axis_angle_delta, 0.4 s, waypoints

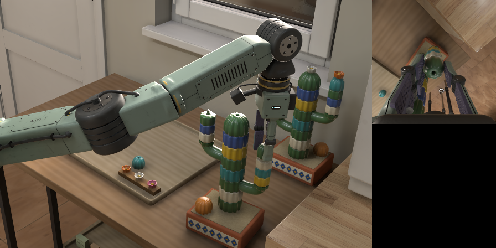R 642 -488 250, 0 -1 -100, -73 -69 0, 33. Base. Camera -208 -955 860, 67 54 -50, 64 -77 3

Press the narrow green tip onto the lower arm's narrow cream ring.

position: 0.0 -0.1 -0.6; rotation: 0.73 0.68 0.06 0.4; gripper: 2.3
base: 0.0 0.0 0.0
